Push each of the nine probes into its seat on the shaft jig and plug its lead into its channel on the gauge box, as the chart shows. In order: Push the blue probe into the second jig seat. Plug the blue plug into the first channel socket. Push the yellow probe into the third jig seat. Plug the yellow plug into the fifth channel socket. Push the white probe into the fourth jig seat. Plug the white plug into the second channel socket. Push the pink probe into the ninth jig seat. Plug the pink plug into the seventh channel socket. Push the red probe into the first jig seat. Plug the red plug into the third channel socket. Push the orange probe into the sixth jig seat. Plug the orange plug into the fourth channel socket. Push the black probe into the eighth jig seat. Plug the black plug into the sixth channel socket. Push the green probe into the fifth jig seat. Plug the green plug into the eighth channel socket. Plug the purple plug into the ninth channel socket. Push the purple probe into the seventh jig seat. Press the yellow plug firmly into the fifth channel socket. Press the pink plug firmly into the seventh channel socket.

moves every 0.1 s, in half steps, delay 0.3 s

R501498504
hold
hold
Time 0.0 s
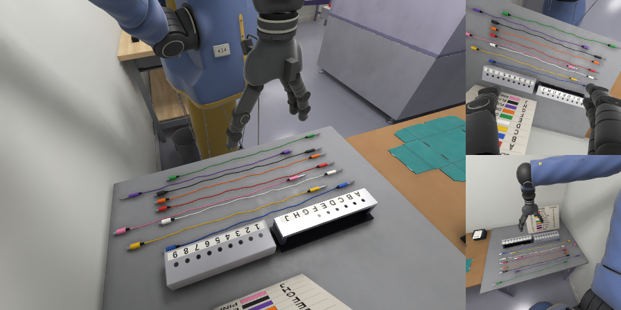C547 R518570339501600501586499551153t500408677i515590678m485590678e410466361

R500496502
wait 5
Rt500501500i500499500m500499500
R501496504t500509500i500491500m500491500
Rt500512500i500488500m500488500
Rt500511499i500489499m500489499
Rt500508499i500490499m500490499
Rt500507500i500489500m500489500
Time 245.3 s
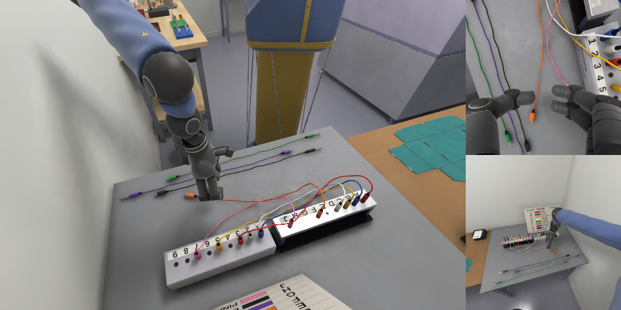C547 R479632343512599503495503400026t500475658i515523660m485523660e408514424

R460548516500502510500
R477536511
R493518505
hold
R502498502
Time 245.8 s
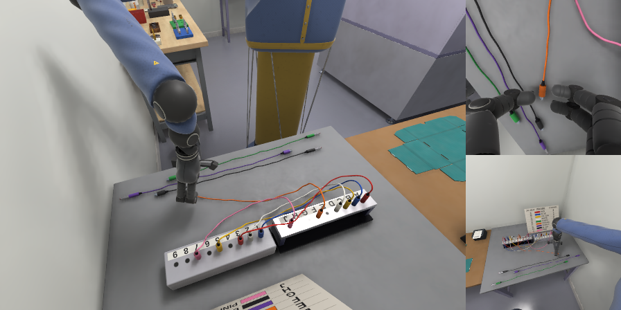C547 R458648350488599502488500401026t500475658i515523660m485523660e408517424

hold
hold
R502504500
R500512498500502502500
R500516498
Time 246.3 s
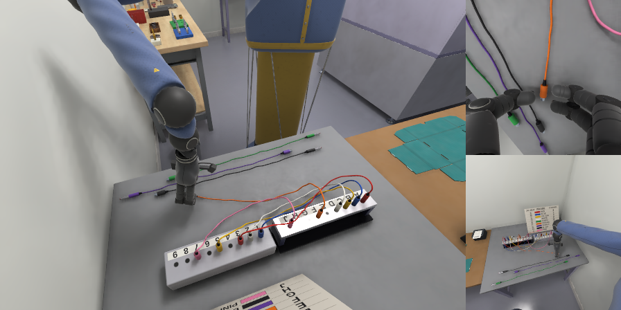C547 R456651351487599502488500401026t500475658i515523660m485523660e407518425

R502514498498504502500e511508490
R502516500
R502518502
R501518504
R502512502
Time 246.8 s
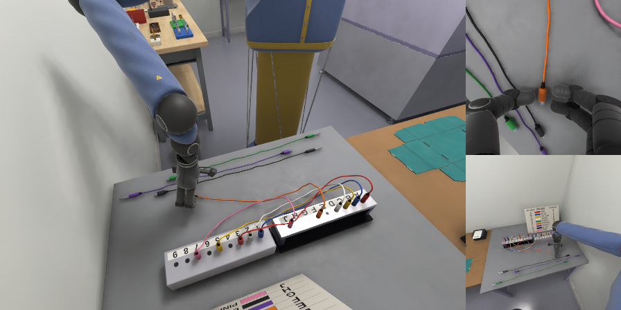C547 R456655350486599502486500401026t500475658i515523660m485523660e409520423

R502510502
R502510502
R502506502
hold
Ri500501502
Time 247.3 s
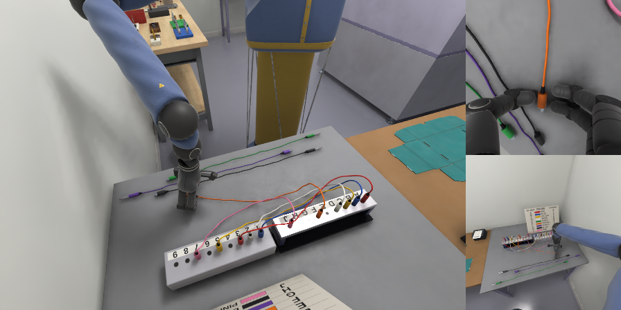C547 R456659350486599502486500401025t500475658i515522659m485523660e410522423

Ri500502502
Rt500504500i500498502m500496500
Rt500505500i500497502m500495500
Rm500495500
Rt500503500i500497501m500495500
Rt500503500i500497501m500495500
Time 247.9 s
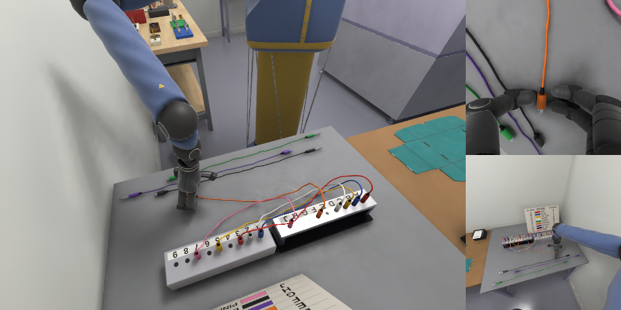C547 R456660350486599501485499401024t500476658i515522658m485523660e410523423

Rt500503500i500497502m500495500
Rt500503500i500497502m500495500
Rt500498500i500497502m500501500
Ri500497502
Rt500501500i500502501m500499499
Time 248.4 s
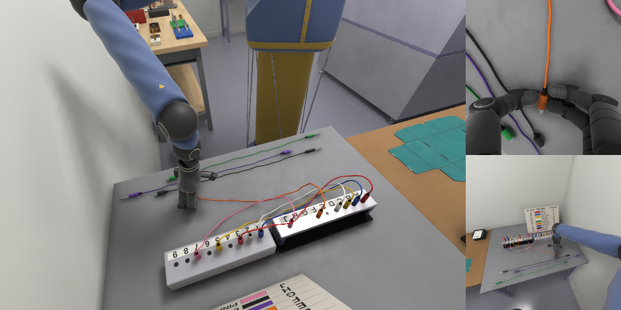C547 R456660350486599501485499401012t500482658i515516658m485515660e410523423

Rt500504499i500501501m500496499
Rt500506498i500499500m500494498
Rt500506498i500498500m500494498
hold
hold
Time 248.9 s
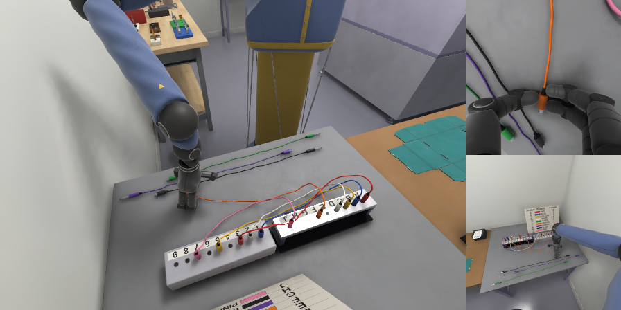C547 R456660350486599501486499401010t500482658i515514658m485515660e410523423

R500496502i500497500m500494498
R500490502
R502480502
R504468499t500506497m500494497
R507448495
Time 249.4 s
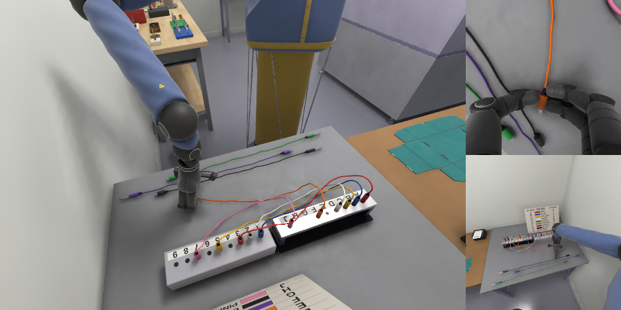C547 R456660350486599502486499401008t500483658i515513659m485514660e410523423

R514432486501498496500e501464496
R527414468505494479500
R537408450507490463500
R543410437507490452500
R546422432506488446500
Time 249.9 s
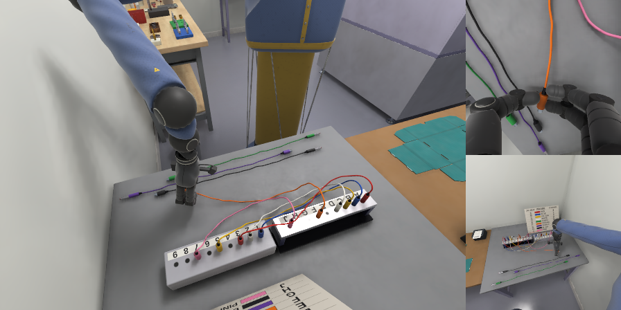C547 R458648348488599502487500401008t500483658i515513659m485513661e409518423

R550428430504488445500
R550434432502488445500e521510479
R550436432502488445500e535514466
R552436429500488443500e546522459
R552442429498490444500e558532453
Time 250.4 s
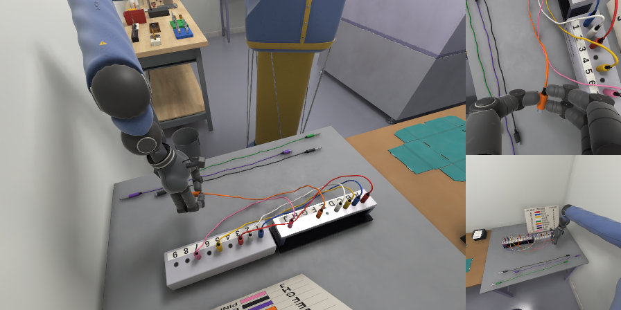C547 R470627331531595507499508400008t500483658i515513659m485513661e408514424

R550442430496492444500e570530443
R551452434496492446500e593528433
R553460435496494448500e612528426
R551480436496496448500e617536430
R548506440494498448500
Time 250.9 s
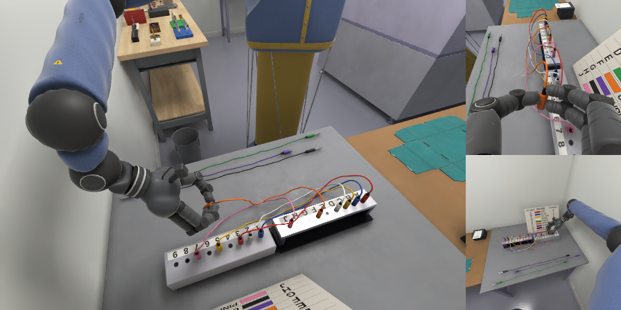C547 R484612313570570512513504401008t500483658i515513659m485513661e420518414

R533548463493496455500
R516590485494498462500
R504606501496500474500
R503594508e558616507
R505568507e532580511
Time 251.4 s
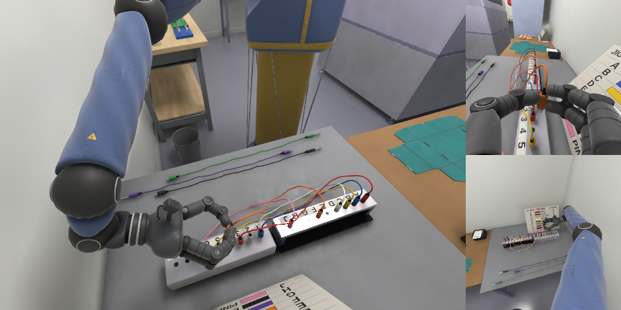C547 R494613298592536514518493402008t500483658i515513659m485513661e447530399

R503548508e520564513
R501530510e512544510
R498514514
R497504519
R495500523
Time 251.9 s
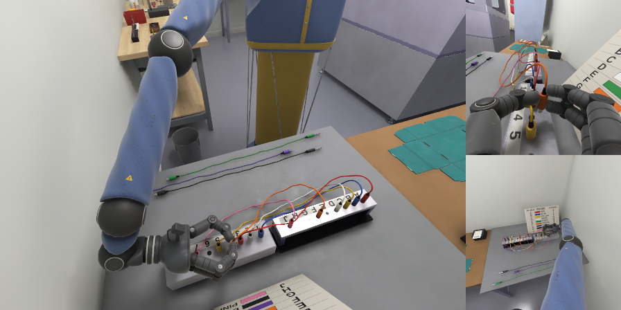C547 R495633298595528514517491402008t500483658i515513659m485513661e458552399

R499496518
hold
R505496505500500500500
hold
hold
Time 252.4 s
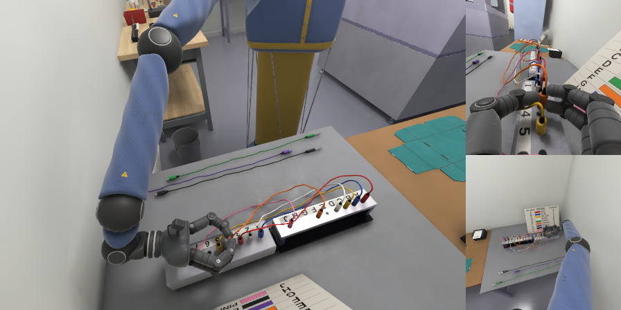C547 R493635301595528513516491402008t500483658i515513659m485513661e451551402

hold
R501494506
hold
R503494506
hold
R503494506
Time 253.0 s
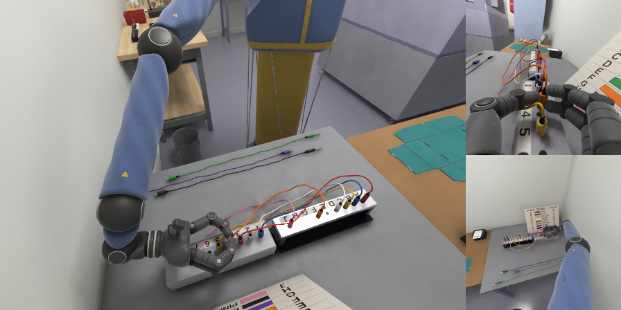C547 R493635302595528513516491402008t500483658i515513659m485513661e450551402

hold
hold
hold
hold
hold
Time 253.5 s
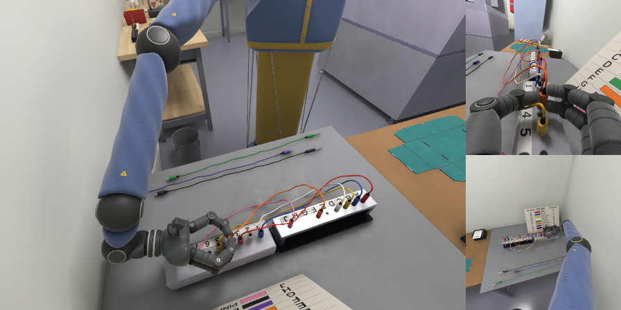C547 R493634302595528513516491402008t500483658i515513659m485513661e450550402

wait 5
R505500503496500499500
R507506503491500497500
R507508505
R505508505
R503506504
R505504503
R505502505
R505504505
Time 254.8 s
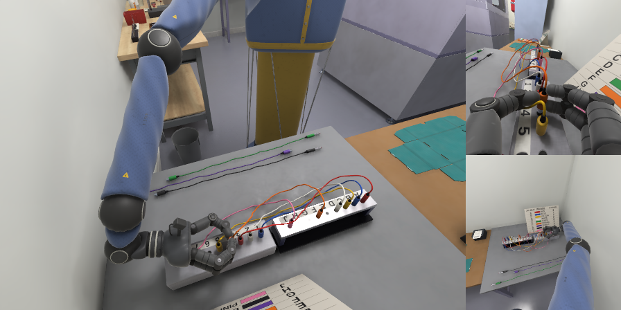C547 R494636302595527512516487402008t500483658i515513659m485513661e450552402

hold
hold
R501498504500500500500
hold
hold
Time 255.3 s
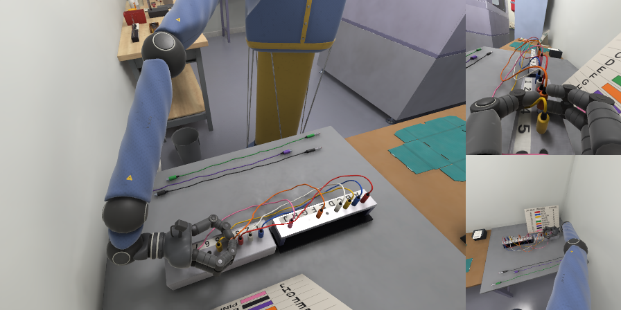C547 R494638302595527512516487402008t500484658i515513659m485513660e452554402

hold
R499496504
R495496505
R493498505
R491498505
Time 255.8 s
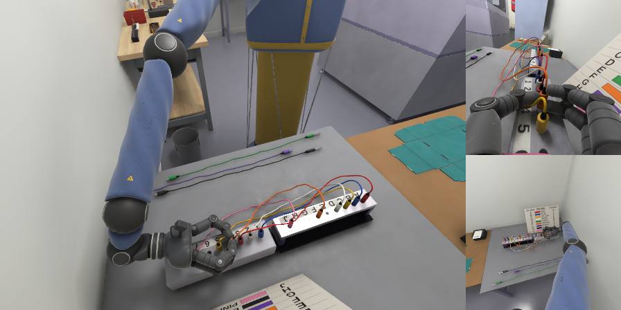C547 R494638302595527513517487402008t500484658i515513659m485513660e453555402

R493500505
hold
R499502504
hold
R503500504
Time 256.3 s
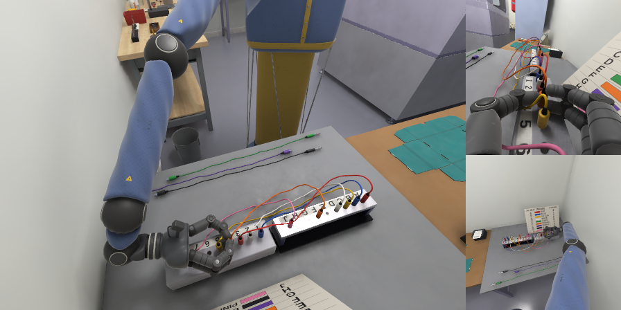C547 R492638302595527513517487402008t500483659i515513659m485513661e454555402

Rt500507497i500496499m500493497
hold
hold
R503502504t500510494i500494497m500491495
R503504504t500511494m500490495e520526501
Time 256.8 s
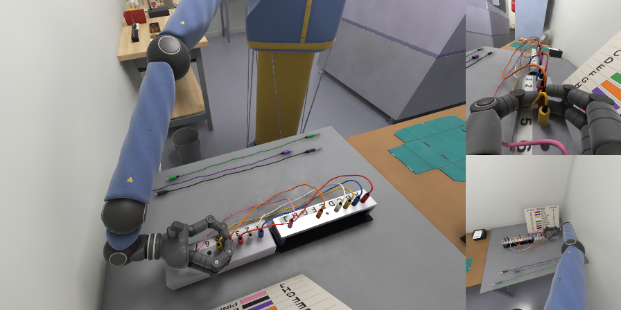C547 R492639302595527513517487402008t500483659i515513659m485513661e455556402

R503506504i500493497e518522501
R503508504e515524504
R503510504
R503510504t500512493
R503508504m500490494
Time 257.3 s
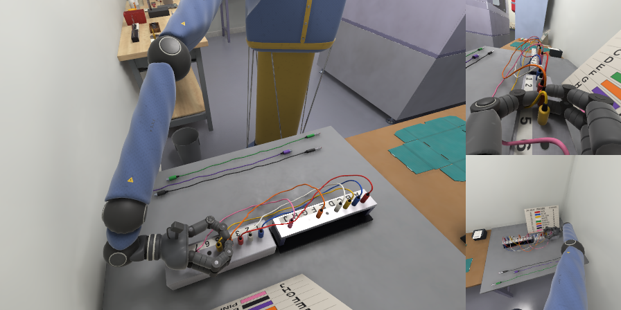C547 R492639301595527513517487402007t500483660i515512659m485513661e455557402

R503506504498500502500e528518496
R503506504498500512500e501486494
R501504504496502527500
R499504504495502535500
R495504505494500539500
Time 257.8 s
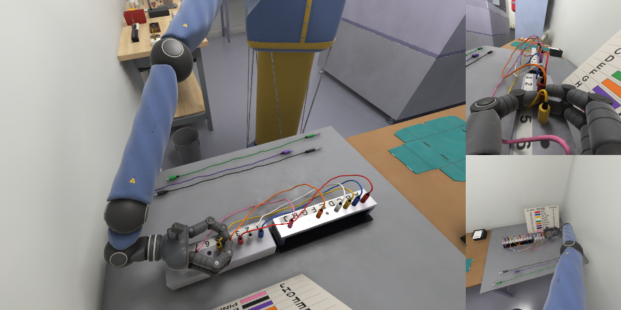C547 R492640301595528513517487402007t500483660i515512659m485512661e457559402

R494504503494500543500
R497504505495500545500
R497502505493500548500
R499502506495500545500
R499504506496500529500
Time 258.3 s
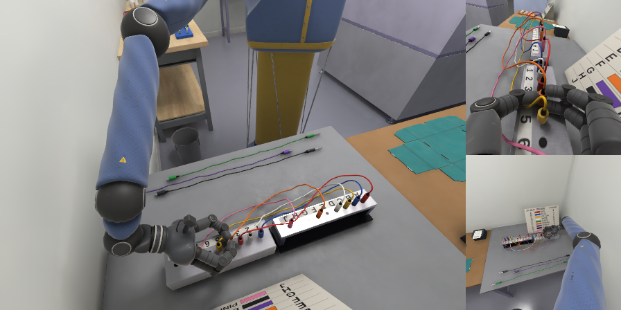C547 R492640301583554511520489403007t500482660i515511657m485512661e443538402

hold
R497506505499500504500
hold
hold
R501504504500500502500m500495497
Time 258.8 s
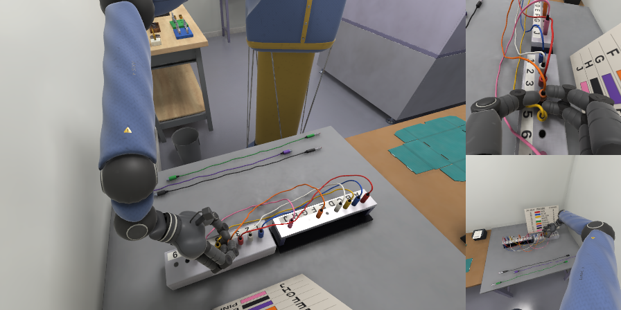C547 R492640301565576508523491403004t500483660i515512656m485508659e439524402

R503500506t500507495i500498502m500499499
Rt500498497i500506503m500508500
R501498506t500492500i500511504m500514501
R503492506t500490501i500512504m500514501
R505482505t500493501i500512504
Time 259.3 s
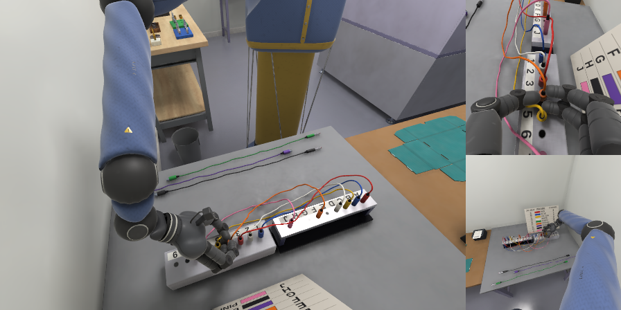C547 R492640301564576509523491403004t500484660i515512656m485508659e439524402

R505464505i500504501
R503450504t500500499m500501500
R503438504
R500436502i500499500
R496438501
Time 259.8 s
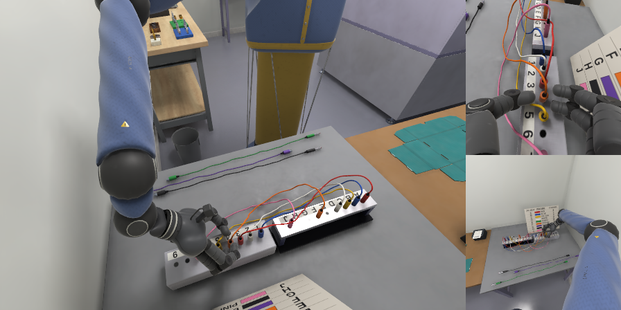C547 R492637302564576508523491403027t500475659i515525661m485524660e437521403

R492450501
R494470503
R500488502
hold
hold
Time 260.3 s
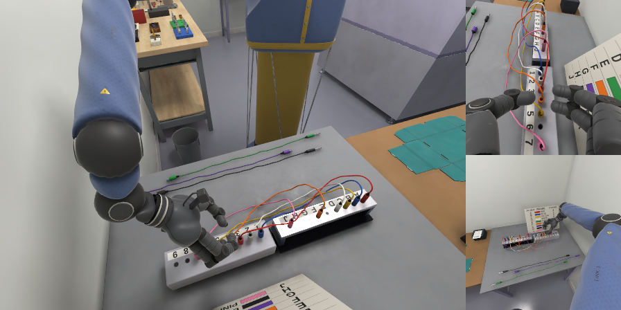C547 R491622302564577508523491403026t500475658i515524661m485524660e433512405

R503496504
hold
R501484508t500501500i500499500m500499500
R502464516498498500500t500504498i500496498m500496498
R511450531492488503500t500501499i500498499m500499499
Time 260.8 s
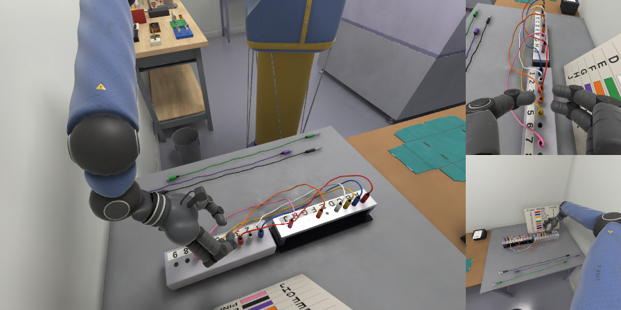C547 R490621302564576508523491403026t500475658i515524661m485524660e433511405

R528450550485470506500t500504498i500496498m500496498
R544464566479454507500t500499500i500499500m500500501
R553484567475450508500t500503499i500497499m500497499e508444501
R554502567477448506500t500498502i500501501m500501501e514450496
R554510565477448506500t500499502
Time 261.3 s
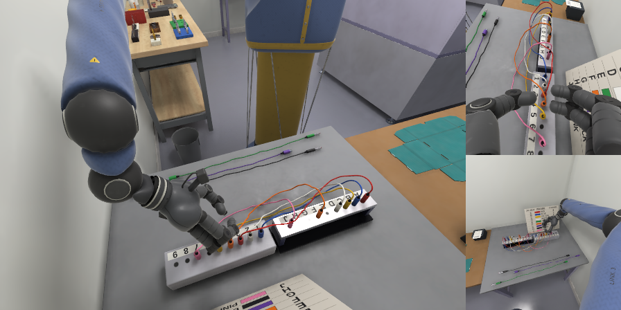C547 R493613308561578510533486406021t500478657i515521659m485521659e428504408

R552512563477448506500m500501501
R552512563478448503500
R554512563478448503500
R554516563478448503500e524490486
R554514561480448501500e522496487
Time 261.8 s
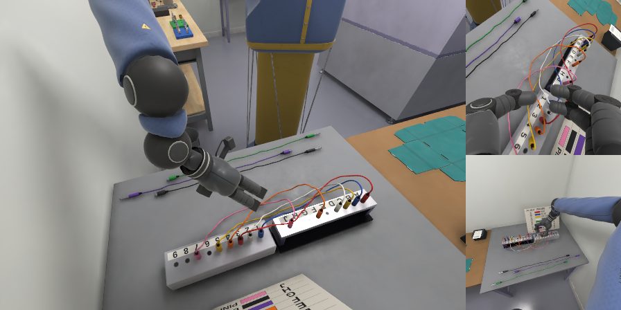C547 R506614324550585517571471436021t500477659i515521660m485521660e429490409

R552516561480448501500e520504487
R553516559480446501500e520502487
R553518559480446501500e524494486
R553518559480448499500e526496486
R551518559482448499500e520508487
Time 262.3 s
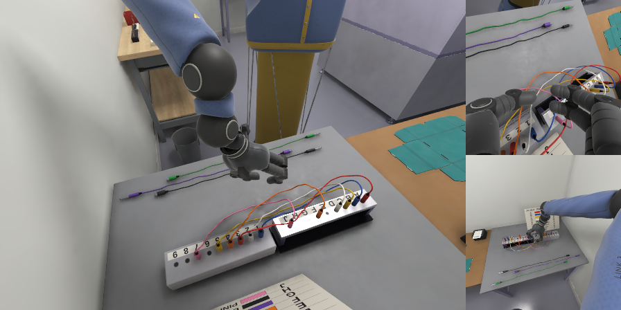C547 R519618340539589521592464482021t500477659i515521660m485521660e433485407

R551518559482446499500e526506484
R551518557482446499500
R551516557482448499500
R551518559482448499500
R549520559481446497500e522514487
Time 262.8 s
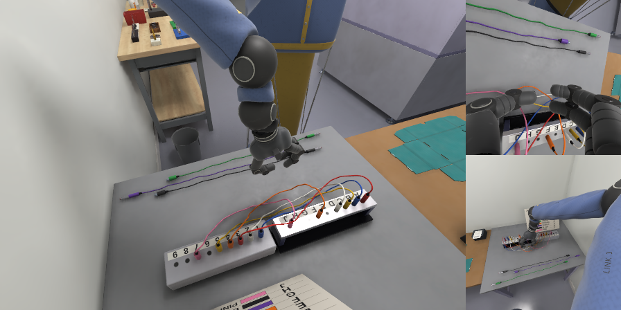C547 R532624355529593521587465533021t500477659i515521660m485521660e439485404

R549520557483446496500e522522485
R547520558483448496500e532512483
R549518555483446496500e544496481
R551520557483446496500e550498480
R551520557483446496500e550498480
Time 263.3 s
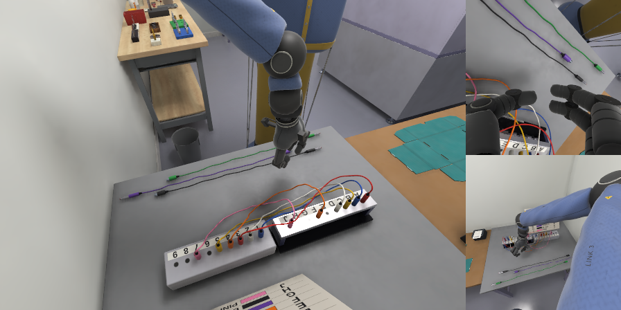C547 R545630370522596518560473576021t500477659i515521660m485521660e447484400

R549522557483448496500e550496482
R547524558483448496500
R547526558483446496500
R547526556483446494500e532534483
R545532554485456496500e518558483
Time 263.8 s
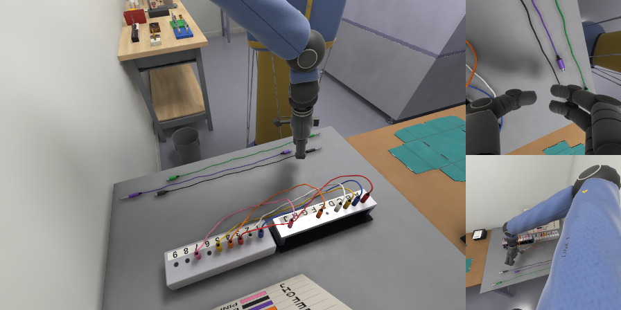C547 R557636384517598512516485598021t500477659i515521660m485521660e461482395

R540540551490470498500
R532542540494484499500
R527536528
R515524518
hold
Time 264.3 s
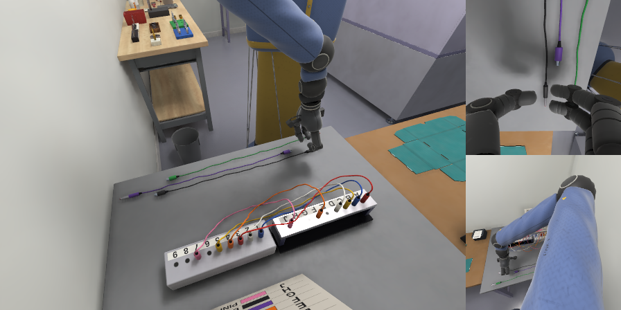C547 R568644398516598506474499597021t500477659i515521660m485521660e471491390

hold
hold
hold
R504498499
R504500497
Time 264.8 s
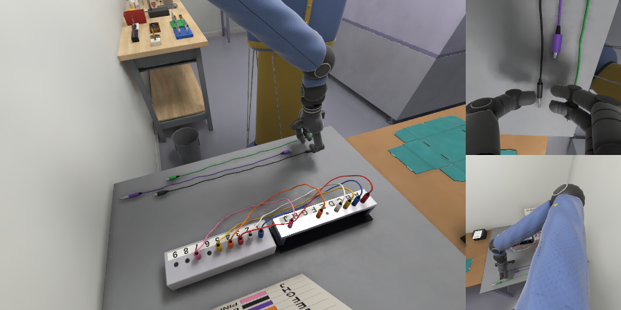C547 R572650402517599505472500596021t500477659i515521660m485521660e474496389

R504500497
R502500500
hold
hold
R506506499500498500500
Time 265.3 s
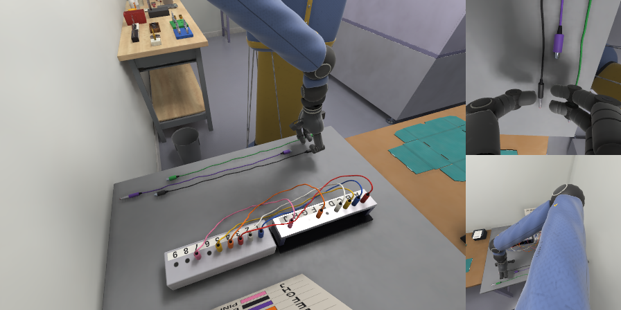C547 R572650401517598505472500596021t500477659i515521660m485521660e474497389

R508514499e492534499
R508518497e486546500
R506518497e484544500
R506518499e492534501
R504522501
R502522502498498500500
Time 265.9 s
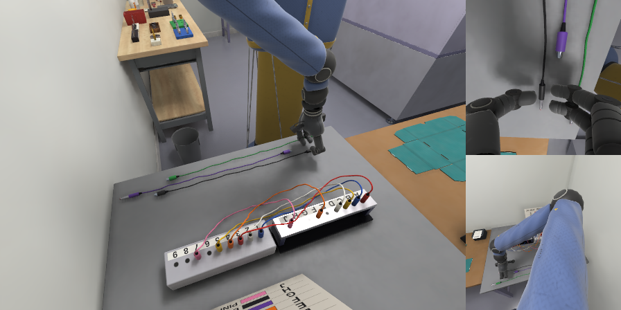C547 R573653401517598505471500596021t500477659i515521660m485521660e473502388

R502512500
R503514504500500500500
R502512502
R502506502
Ri500501502
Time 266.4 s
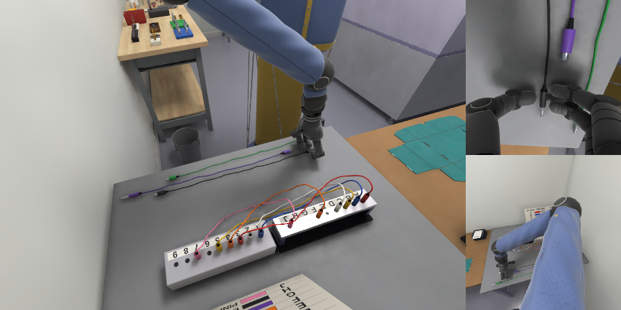C547 R573658400517598505470500595021t500477659i515521660m485521660e473508388

hold
hold
Rt500505500i500497502m500495500
hold
Rt500505500m500495500
Rt500504500i500497502m500495500
